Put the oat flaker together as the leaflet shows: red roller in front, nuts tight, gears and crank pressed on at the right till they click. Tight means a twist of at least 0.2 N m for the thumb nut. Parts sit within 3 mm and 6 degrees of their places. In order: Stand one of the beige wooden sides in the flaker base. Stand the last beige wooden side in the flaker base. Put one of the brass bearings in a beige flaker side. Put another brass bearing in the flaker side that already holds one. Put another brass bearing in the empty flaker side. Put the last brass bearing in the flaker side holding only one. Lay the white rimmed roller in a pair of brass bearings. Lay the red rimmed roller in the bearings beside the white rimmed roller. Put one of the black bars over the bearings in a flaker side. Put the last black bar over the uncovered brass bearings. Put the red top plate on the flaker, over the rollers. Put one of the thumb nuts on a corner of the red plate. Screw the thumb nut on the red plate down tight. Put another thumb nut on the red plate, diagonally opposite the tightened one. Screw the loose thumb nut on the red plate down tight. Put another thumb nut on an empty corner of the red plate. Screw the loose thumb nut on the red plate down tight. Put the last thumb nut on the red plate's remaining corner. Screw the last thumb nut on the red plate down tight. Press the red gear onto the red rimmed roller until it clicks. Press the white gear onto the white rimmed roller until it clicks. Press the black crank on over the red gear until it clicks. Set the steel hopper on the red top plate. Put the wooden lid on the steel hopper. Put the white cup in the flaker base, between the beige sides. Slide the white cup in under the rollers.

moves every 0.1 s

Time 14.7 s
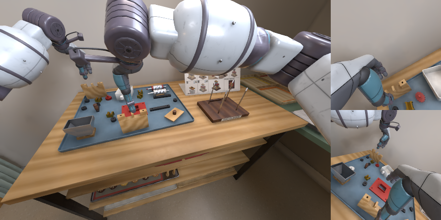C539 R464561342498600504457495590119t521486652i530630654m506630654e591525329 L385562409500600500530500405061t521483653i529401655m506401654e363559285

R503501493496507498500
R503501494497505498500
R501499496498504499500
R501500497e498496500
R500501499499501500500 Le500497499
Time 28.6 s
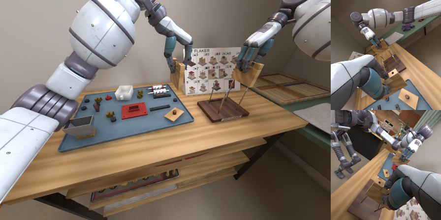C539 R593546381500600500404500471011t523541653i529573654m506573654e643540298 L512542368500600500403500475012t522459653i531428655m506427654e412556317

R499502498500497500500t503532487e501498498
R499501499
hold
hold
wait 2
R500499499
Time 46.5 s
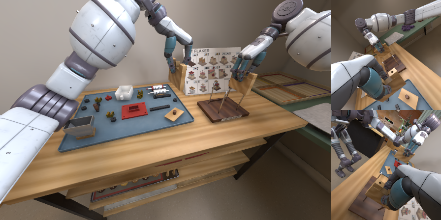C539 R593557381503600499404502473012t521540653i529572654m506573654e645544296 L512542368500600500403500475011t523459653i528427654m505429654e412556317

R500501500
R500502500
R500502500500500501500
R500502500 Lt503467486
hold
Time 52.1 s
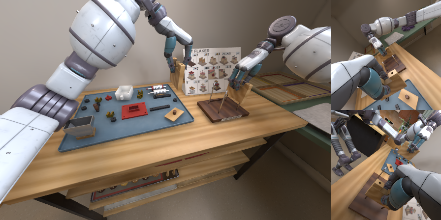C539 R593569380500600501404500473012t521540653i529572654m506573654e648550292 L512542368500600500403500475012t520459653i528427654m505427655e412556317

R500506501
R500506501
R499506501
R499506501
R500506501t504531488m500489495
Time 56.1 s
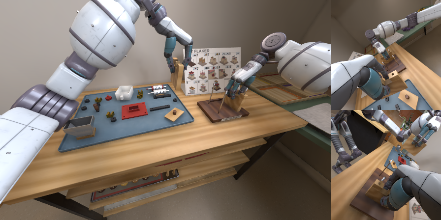C539 R593581380500600501404500473016t522537653i529574654m506573654e649554290 L512542368500600500403500475012t519460653i535430654m504426655e412556317

Rt500500499i500501500m500501500 Lt504467487i496516493m501511495
Rt500498500i500503500m500503500 Lt505467487i495514494
Rt500495500i500507500m500508500 Lt506467487i497517493
Rt500492500i501511500m500511500
Rt500490500i501512500m500512500 Li498520492
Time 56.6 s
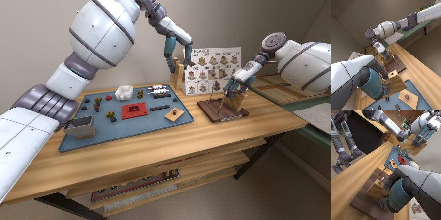C539 R593582380500600501404500473031t521531653i529583654m506583654e649554290 L512542368500600500403500475012t518459653i532428654m504426655e412556317

Rt500491500i501511500m500510500
Rt500495500
Lt507467487
hold
Rm500501500
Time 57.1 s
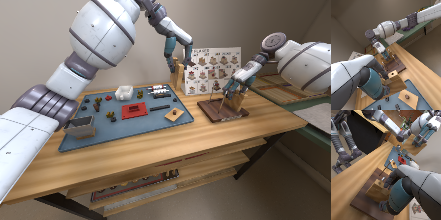C539 R593582380500600501404500473046t521525653i530591654m506591654e649554290 L512542368500600500403500475012t519459653i532428655m504426655e412556317

R499496500
R499491500
R499480499 Lt508467487
R499471499
R499463499
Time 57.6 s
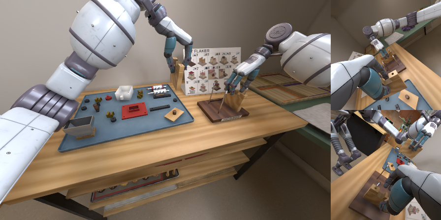C539 R593572380500600501404500473047t521525653i530591654m506592654e649552291 L512542368500600500403500475012t519459653i532428655m504426655e411556317

R499460500e495484508
R500464501
R501473501500502500500
R503483500500507500500
R506490500500512500500 Lt509467487i497520491
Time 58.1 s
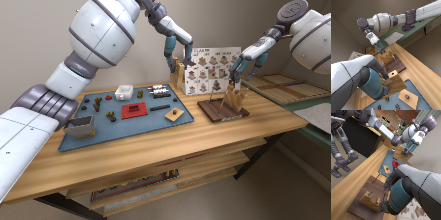C539 R593557380500600501402500479047t521525653i530591654m506592654e647546293 L512542367500600500403500475012t519459653i532428655m504426655e412556317

R508494499500514500500
R510495499500514500500
R513495500500515500500 Li499522491
R517495500500515500500
R518496499500514500500
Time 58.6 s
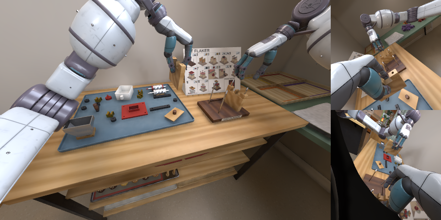C539 R600554380501600500400501506047t521525653i530591654m506592654e653545286 L512542367500600500403500475012t521459653i530427655m504427654e412556317

R519498499500514500500e512496482
R518498500500515500500
R518498501500515500500
R517499501500514500500
R516499500501514500500
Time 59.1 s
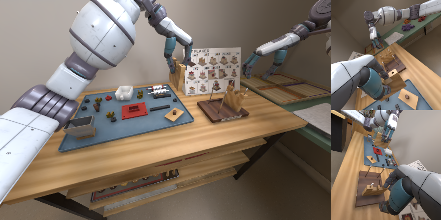C539 R609554381501600500405501532047t521525653i530591654m506592654e658544279 L512542368500600500403500475012t521459653i530427655m504427654e411557317

R515499499501515501500
R514500499501515501500
R513501499501514501500
R513501499501514501500
R513501498501515502500
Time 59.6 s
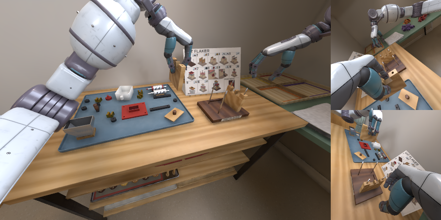C539 R617554380499600501418499557047t521525653i530591654m506592654e663544269 L512542368500600500403500475012t521459653i530427655m504427654e411557317

R512501497502515502500
R513503497502514502500
R512505498502514501500
R512505498501514501500
R511505498501514502500
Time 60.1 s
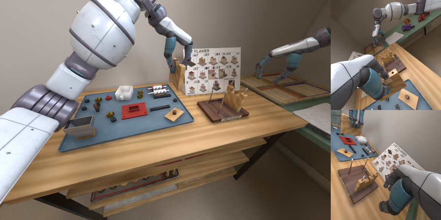C539 R623556379497600503435495576047t521525653i530591654m506592654e667544259 L512542368500600500403500475012t521459653i530427655m504427654e411557317

R510506498501514502500
R511508498501515501500
R510507498502515501500
R510507498502514502500
R510508498501514502500
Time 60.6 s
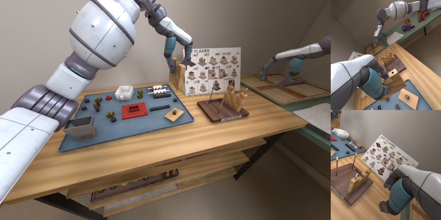C539 R628560379495600507458492590047t521525653i530591654m506592654e671543249 L512542368500600500403500475012t521459653i530427655m504427654e412557317

R510509498501514501500
R509508499501513501500 Lt505467487i499523490
R507507499501511501500
R505505499501508501500
R503504498501505500500
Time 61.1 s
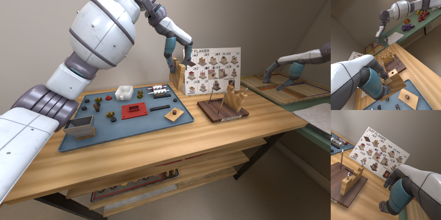C539 R632563378494599509477490597047t521525653i530591654m506592654e672542243 L512542368500600500403500475012t521459653i529427655m504427654e411557317

hold
R499501499500501500500
R500500500
hold
hold
hold
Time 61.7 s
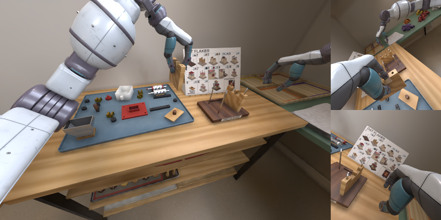C539 R632564378495599509479490597047t521525653i530591654m506592654e672542242 L512542368500600500403500475012t521459653i529427655m504427654e411557317

L504499500
L508500500
L514500501
L520499502
L527499502
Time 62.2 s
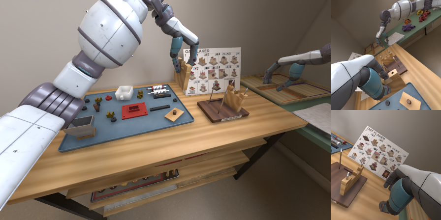C539 R632564378495599509478490597047t521525653i530591654m506592654e672542242 L519542368500600500403500475012t521459653i529427655m504427654e416556319

L531501502
L534502502
L534502501
L534501501
L534499502
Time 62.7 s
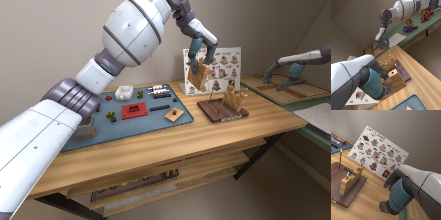C539 R632564378495599509479490597047t521525653i530591654m506592654e672542242 L537543369500600500403499475012t521459653i529427655m504427654e429553322

L533498503
L532499504
L532500505e524491503
L532501505
L532503504501500498500
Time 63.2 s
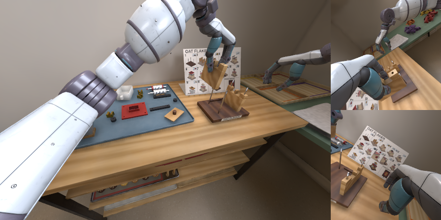C539 R632564378495599509478490597047t521525653i530591654m506592654e672542242 L554543372500600500403500475012t521459653i529427655m504427654e443549324

L532505503501499496500e515496501
L528506503501499496500e505491500
L522506502501499496500e500488500
L516504501e498491499
L510503500501500497500e497494500
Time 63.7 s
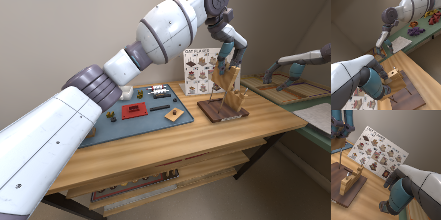C539 R632564378495599509478490597047t521525653i530591654m506592654e672542242 L566546373505600501404505474012t521459653i529427655m504427654e448544324

L505501500501500498500
hold
hold
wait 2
L500500500
hold
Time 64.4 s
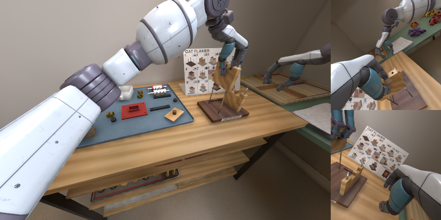C539 R632564378495599509478490597047t521525653i530591654m506592654e672542242 L567546373506600501404506474012t521459653i529427655m504427654e447544324

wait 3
L500499500500501500500
L499500500499502500500
L499500500499503499500
L499501500499502499500
L499500499499501500500
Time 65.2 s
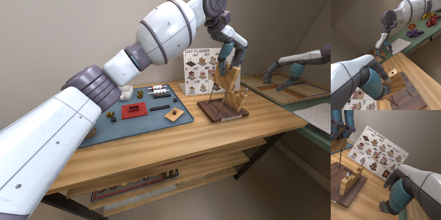C539 R632564378495599509478490597047t521525653i530591654m506592654e672542242 L567547373507600500403507477012t521459653i529427655m504427654e448545324

L499500499
hold
hold
L500500500
L500501500
L500502500
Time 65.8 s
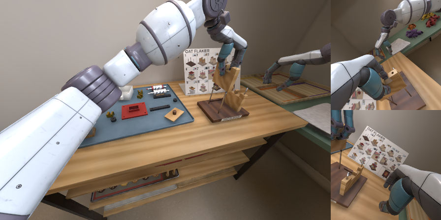C539 R632564378495599509478490597047t521525653i530591654m506592654e672542242 L567547373507600499403507477012t521459653i529427655m504427654e448545324

L500502500t504468487m502510495
L500502499
L499502499
L499502500
L500502500
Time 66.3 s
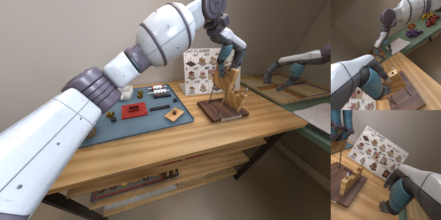C539 R632564378495599509478490597047t521525653i530591654m506592654e672542242 L566548373507600499403507477012t521459653i529427654m505427654e447546324

L500502500
L500502500
L500502500
L500502500
hold
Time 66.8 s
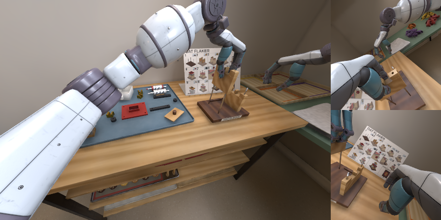C539 R632564378495599509478490597047t521525653i530591654m506592654e672542242 L567550373507600499403507477012t521459653i529427654m505427654e447547324

L500500500
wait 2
L500501500
L500503500
L500505500
L500505501
L500505500
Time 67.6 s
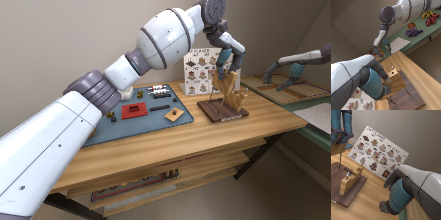C539 R632564378495599509478490597047t521525653i530591654m506592654e672542242 L567552373507600499403507477012t521459653i529427654m505427654e447548324

L500506500
L500506499
L500506499
L500505500
L500505500
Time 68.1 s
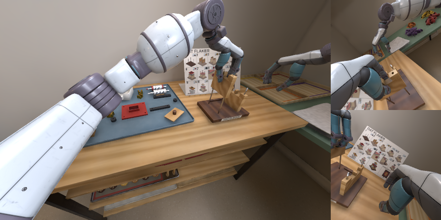C539 R632564378495599509478490597047t521525653i530591654m506592654e672542242 L567554373507600500403507477012t521459653i529427654m505427654e446550324

L500505500
L500505500
L500505501
L500506500
L500506500
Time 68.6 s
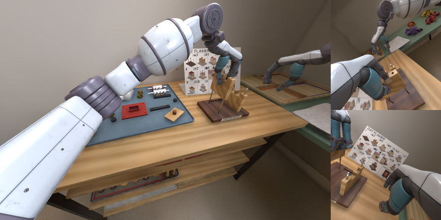C539 R632564378495599509479490597047t521525653i530591654m506592654e672542242 L567558373507600499403507477012t521459653i529427654m505427654e446552324

L500505500
L500505500
L499506500
L499506500t505467487i500523490
L500505500
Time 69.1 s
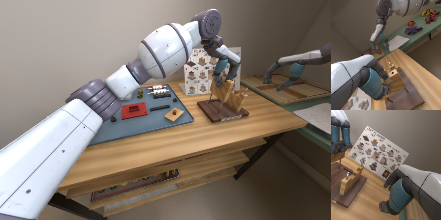C539 R632564378495599509478490597047t521525653i530591654m506592654e672542242 L567561373507600499403507477012t521459653i530427654m505427654e445555324

L500505499e498500500
L500505499500501500500
L500505499
L500506499
L500506499
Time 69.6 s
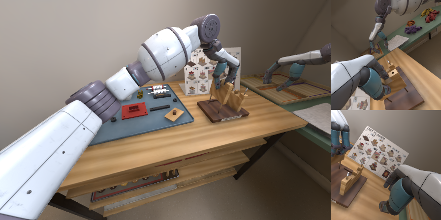C539 R632564378495599509478490597047t521525653i530591654m506592654e672542242 L567564373507600499403507478012t521459653i531427655m506427654e445556323

L500506499
L500506499
L500506498
L500506498
L500507498
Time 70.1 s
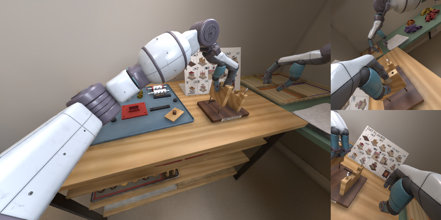C539 R632564378495599509478490597047t521525653i530591654m506592654e672542242 L567567373507600500403507478012t521459653i531427655m506427654e444558323

L499507498
L499507498
L500499500500500500500
L500497499
hold
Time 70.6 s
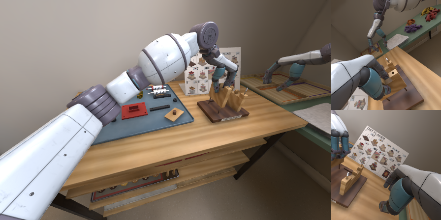C539 R632564378495599509479490597047t521525653i530591654m506592654e672542242 L567568373507600499403507477012t521459653i531427655m506427654e444559323

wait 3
Lt506467487
L500500498
L500502499
L500504500
L500506500
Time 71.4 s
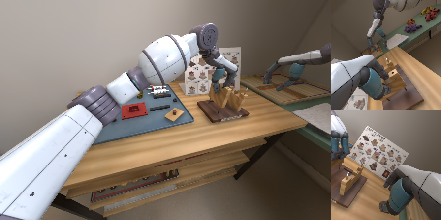C539 R632564378495599509478490597047t521525653i530591654m506592654e672542242 L567569373507600499403507477012t522459653i531427655m506427654e444559323

L500506500
L500506500
L500506500
L501506500
L500505500
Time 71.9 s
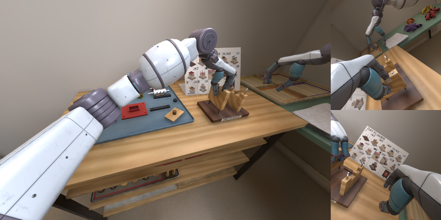C539 R632564378495599509478490597047t521525653i530591654m506592654e672542242 L567573373507600499403507477012t522459653i531428655m506427654e444561323

L500505500
L500505500
L500505500
L500505500
L500506500
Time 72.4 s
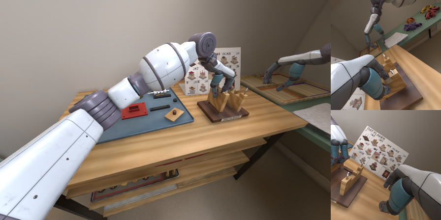C539 R632564378495599509478490597047t521525653i530591654m506592654e672542242 L567576373507600499403507478012t522459653i531428655m506427654e444563322

L501506499
L501506499
L500505499
L500506500
L500505500
